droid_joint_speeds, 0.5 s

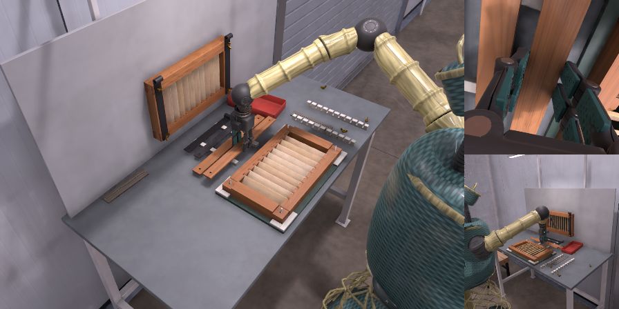R joints 114 12 56 89 -64 -64 -37, 772 76 49, 0 0 -100, -98 -19 0, 39. Torso joints 597. Base. Camera -108 895 1127, 55 -48 -69, -66 -75 0

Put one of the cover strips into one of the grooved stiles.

[0.23, 0.14, 0.02, 0.42, 0.02, 0.02, 0.21, 0.99, -0.001, 0.000, 0.000, 0.000]
